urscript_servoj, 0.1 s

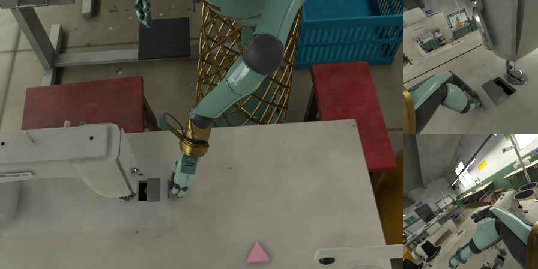R joints 143 11 77 133 39 68 24, 341 114 397, 33 93 -18, 94 -33 1, 81, tips 13 -10 103, 18 89 104, 3 89 105. L joints 99 27 28 91 29 41 -13, 500 210 12, 28 -29 -91, -72 -70 0, 0, tips 12 -30 104, 13 -49 105, 5 -36 63. Torso joints 654. Camera 726 590 983, -33 -38 -86, -68 73 -6
servoj([2.5013, 0.1989, 1.3372, 2.3128, 0.6812, 1.1821, 0.4201]) # right
rq_move(0) # right
set_thumb([0.013, -0.010, 0.103]) # right
set_index([0.018, 0.089, 0.104]) # right
set_middle([0.003, 0.089, 0.105]) # right
servoj([1.7328, 0.4645, 0.4822, 1.5864, 0.5142, 0.7136, -0.2281]) # left
rq_move(255) # left
set_thumb([0.012, -0.030, 0.104]) # left
set_index([0.013, -0.049, 0.105]) # left
set_middle([0.005, -0.036, 0.063]) # left
set_torso([0.654])

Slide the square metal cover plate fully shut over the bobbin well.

servoj([2.5010, 0.1984, 1.3374, 2.3109, 0.6810, 1.1802, 0.4190]) # right
servoj([1.7151, 0.4184, 0.4914, 1.5330, 0.5561, 0.6992, -0.2400]) # left
rq_move(250) # left
set_thumb([0.012, -0.029, 0.104]) # left
set_middle([0.005, -0.036, 0.062]) # left
